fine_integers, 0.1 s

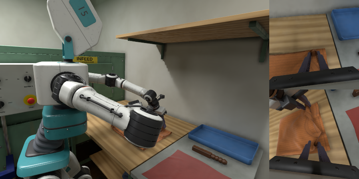R 418 -144 811, 36 35 -87, -8 -91 -40, 29. L 632 -80 809, 47 5 -88, 24 -97 8, 28. Base. Camera 21 -790 1257, 47 86 -21, 88 -47 3
41835,-14424,81092,-27004,2072,-4767,2935,63194,-8033,80925,30048,4012,7611,2797,0,0,0

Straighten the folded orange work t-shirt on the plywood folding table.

41848,-14744,81214,-27444,1918,-4628,2935,63225,-8434,81017,29584,4113,7669,2797,0,1,5
